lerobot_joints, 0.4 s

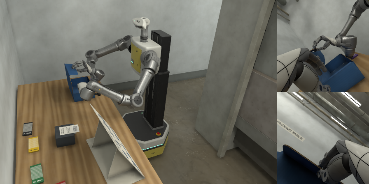R joints 63 31 -85 101 -59 -94 104, 663 2 231, 100 -1 -6, 6 -1 100, 0, tips 17 41 134, 24 55 135, 7 55 135, -11 55 131. L joints 40 43 -4 86 117 -87 -56, 642 227 132, 0 -60 -80, 0 80 -60, 34, tips 15 -26 134, 25 -76 136, 6 -76 135, -11 -76 131. Torso joints 603. Base. Camera 916 1729 1009, -38 -78 -50, -91 41 5
{"right_j1.pos": 62.8, "right_j2.pos": 30.6, "right_j3.pos": -84.8, "right_j4.pos": 100.5, "right_j5.pos": -58.8, "right_j6.pos": -94.4, "right_j7.pos": 104.4, "right_grip.pos": 0, "right_thumb_x.pos": 17.1, "right_thumb_y.pos": 41.3, "right_thumb_z.pos": 133.7, "right_index_x.pos": 24.4, "right_index_y.pos": 54.6, "right_index_z.pos": 135.5, "right_middle_x.pos": 7.2, "right_middle_y.pos": 55.4, "right_middle_z.pos": 134.7, "right_ring_x.pos": -11.3, "right_ring_y.pos": 54.8, "right_ring_z.pos": 130.7, "left_j1.pos": 39.5, "left_j2.pos": 42.7, "left_j3.pos": -4.1, "left_j4.pos": 86.3, "left_j5.pos": 116.6, "left_j6.pos": -87.2, "left_j7.pos": -55.6, "left_grip.pos": 33, "left_thumb_x.pos": 14.5, "left_thumb_y.pos": -26.0, "left_thumb_z.pos": 134.1, "left_index_x.pos": 25.0, "left_index_y.pos": -75.8, "left_index_z.pos": 135.9, "left_middle_x.pos": 6.3, "left_middle_y.pos": -76.1, "left_middle_z.pos": 135.1, "left_ring_x.pos": -11.0, "left_ring_y.pos": -75.8, "left_ring_z.pos": 131.0, "t1.pos": 602.6, "forward.pos": 0.0, "left.pos": 0.0, "turn_left.pos": 0.0}

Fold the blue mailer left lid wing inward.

{"right_j1.pos": 62.6, "right_j2.pos": 30.5, "right_j3.pos": -84.8, "right_j4.pos": 100.4, "right_j5.pos": -58.5, "right_j6.pos": -94.4, "right_j7.pos": 104.3, "right_grip.pos": 0, "right_thumb_x.pos": 16.1, "right_thumb_y.pos": 72.3, "right_thumb_z.pos": 118.7, "right_index_x.pos": 20.7, "right_index_y.pos": 35.0, "right_index_z.pos": 126.1, "right_middle_x.pos": 6.3, "right_middle_y.pos": 48.3, "right_middle_z.pos": 131.5, "right_ring_x.pos": -11.0, "right_ring_y.pos": 50.5, "right_ring_z.pos": 128.9, "left_j1.pos": 49.9, "left_j2.pos": 36.3, "left_j3.pos": -0.5, "left_j4.pos": 56.7, "left_j5.pos": 118.4, "left_j6.pos": -94.0, "left_j7.pos": -70.1, "left_grip.pos": 32, "left_thumb_x.pos": 15.0, "left_thumb_y.pos": -26.6, "left_thumb_z.pos": 134.3, "left_index_x.pos": 25.0, "left_index_y.pos": -76.2, "left_index_z.pos": 135.4, "left_middle_x.pos": 6.3, "left_middle_y.pos": -76.1, "left_middle_z.pos": 135.2, "left_ring_x.pos": -11.0, "left_ring_y.pos": -75.9, "left_ring_z.pos": 131.0, "t1.pos": 602.4, "forward.pos": 0.1, "left.pos": -0.2, "turn_left.pos": 0.0}
